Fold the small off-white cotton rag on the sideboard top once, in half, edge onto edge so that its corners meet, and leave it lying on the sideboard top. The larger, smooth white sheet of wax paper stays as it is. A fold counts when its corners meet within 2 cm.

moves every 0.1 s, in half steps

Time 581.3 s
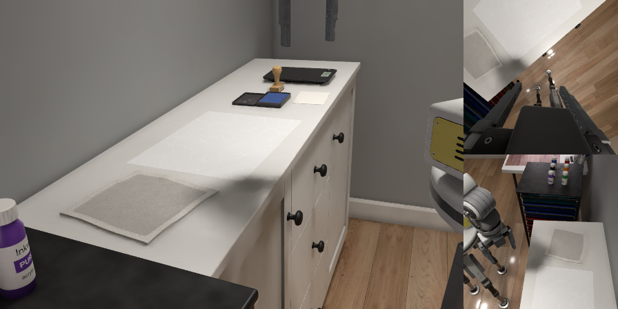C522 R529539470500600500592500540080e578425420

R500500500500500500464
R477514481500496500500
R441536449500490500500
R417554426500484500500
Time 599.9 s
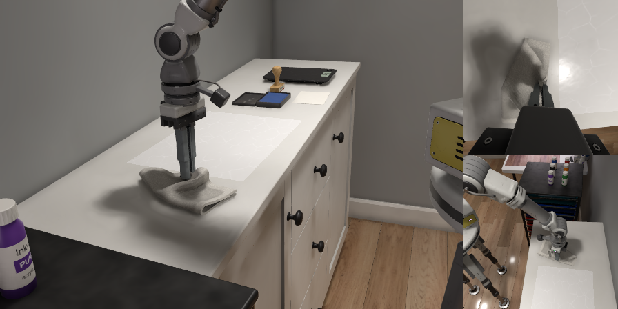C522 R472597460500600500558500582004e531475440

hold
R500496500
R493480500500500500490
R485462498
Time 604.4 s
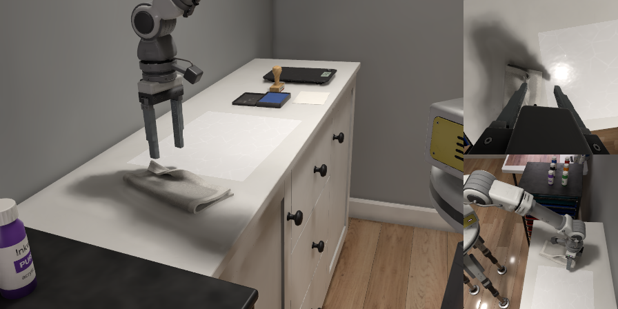C522 R462589473500600500562500579063e529485443

R536428444
R553424417500500500510
R564430401
R565446403
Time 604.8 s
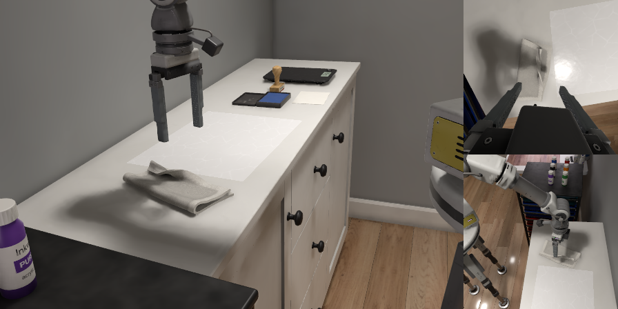C522 R473574456500600501562500579080e536461435

R542472438
R517490474
hold
hold
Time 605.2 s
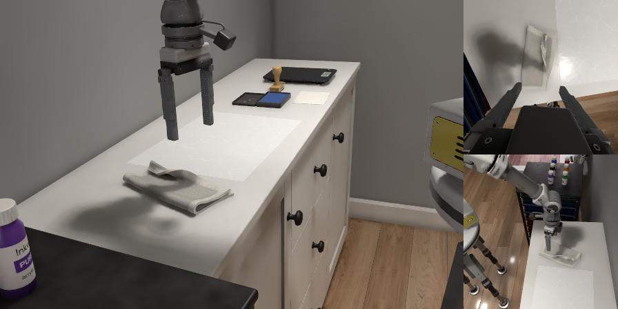C522 R476572451500600500562500579080e540454431

hold
R478524518500500500464
R457548537500502500500
R449562544
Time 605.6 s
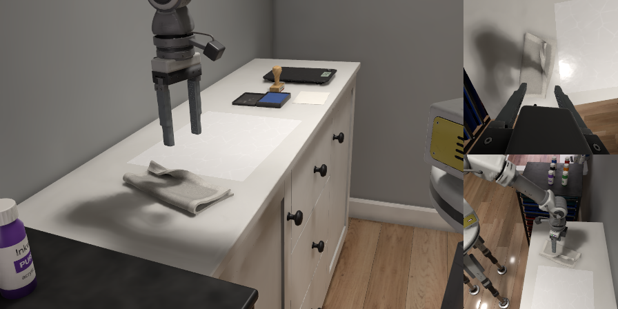C522 R471578456501600500562500578051e536460434

R457558537500502500500
R465552528500502500500
R474544523
R485526514
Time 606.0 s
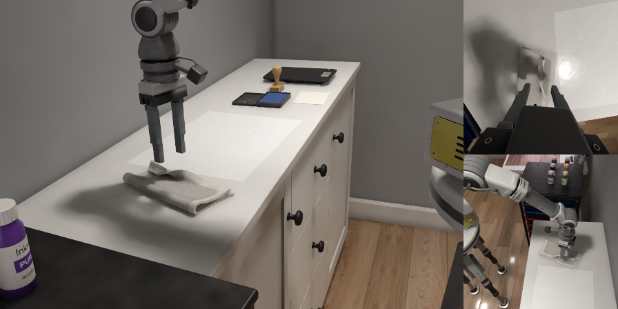C522 R464588461501600500563500578044e530474437

hold
hold
hold
hold
R471504506503502501472
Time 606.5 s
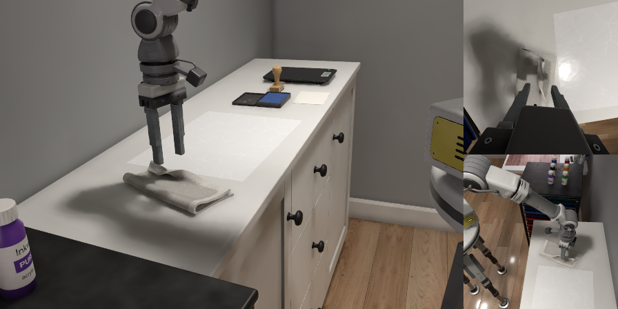C522 R464588461501600500563500578044e529475438

R442508511503502501460
R435518508503502498463
R451526504503500498500
R472534500
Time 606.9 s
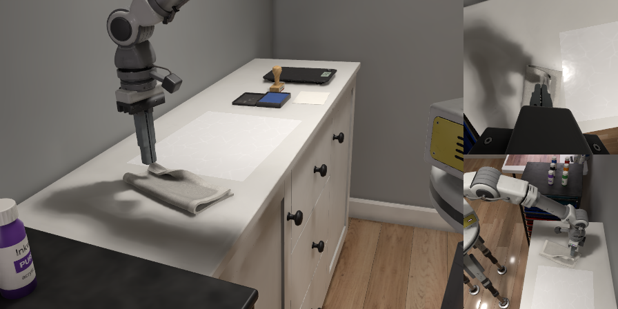C522 R453592463502600502564497577000e523489435

R488538500
R498524501
R498510501
hold
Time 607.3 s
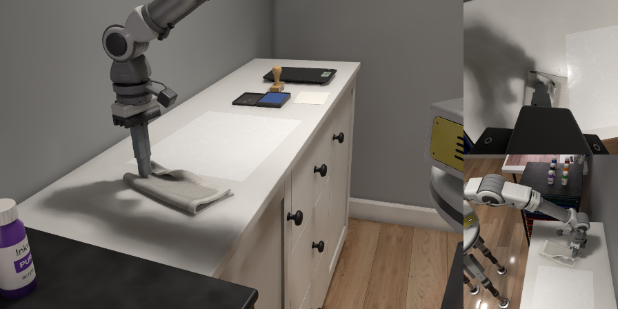C522 R451597463502600502564497577000e522495435

R500500500
hold
R500502500
R500506500502500499500
R502510499
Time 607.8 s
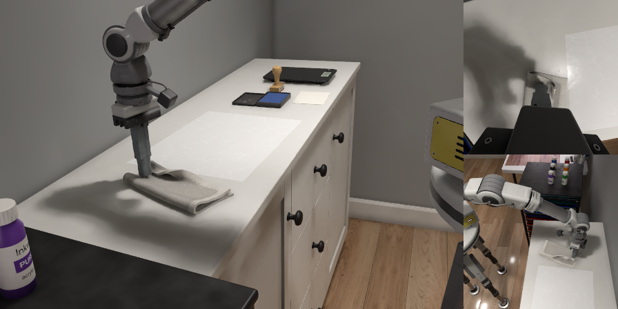C522 R451597463502600503564497577000e522495435

R501512497
R500514500
R500514500
R500512500
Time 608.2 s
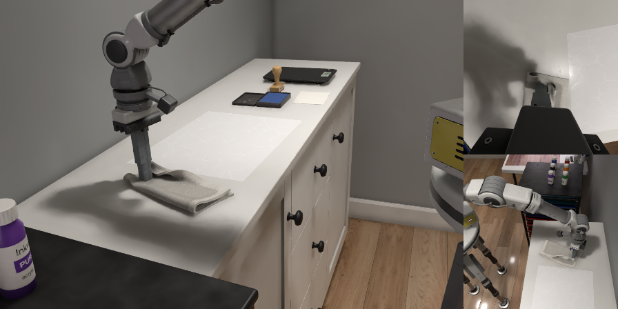C522 R451600463502600503564496577000e521497435

R500500500500500500512
hold
hold
hold
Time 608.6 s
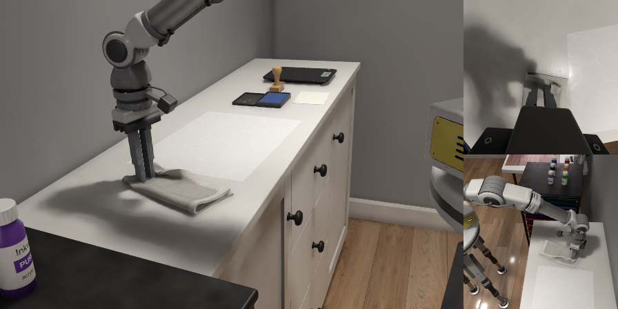C522 R451599463502600503564496577011e521497435

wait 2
R504502502500500500512
R506502506500500500524
R507502508
R507502508500500500519
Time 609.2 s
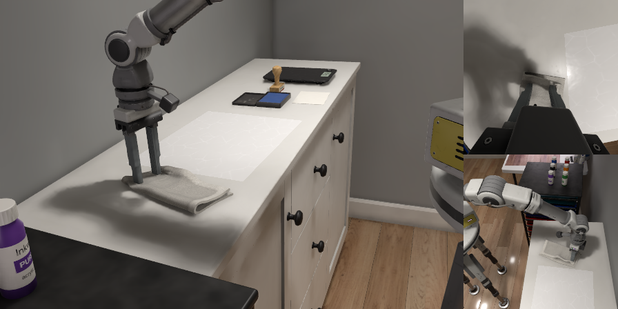C522 R452599464502600503564496577035e522496435

R507502508
R507502508500500500511
R507502508
R504502507
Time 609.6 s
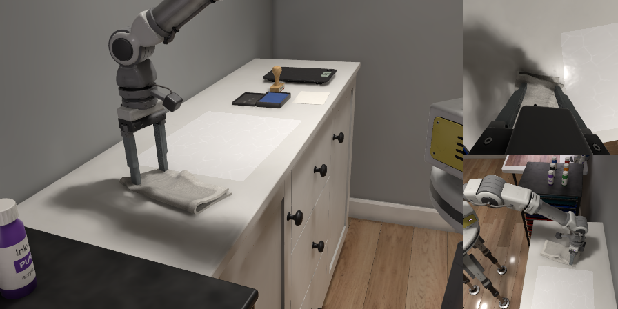C522 R453599465501600503564496577058e522495436

R503502505
hold
hold
R504488502499500498500
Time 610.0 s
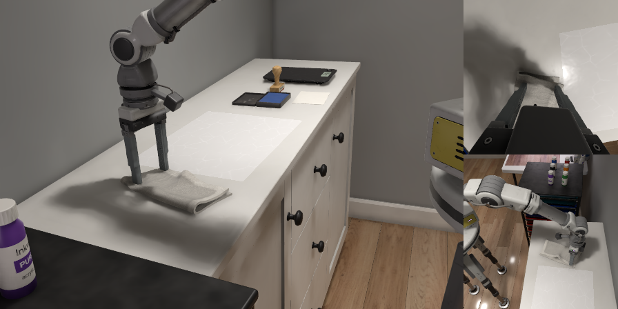C522 R454599466502600503564497577058e522495436

R505470501499500498508
R510446497496500500500
R518430487495500503510
R545416471
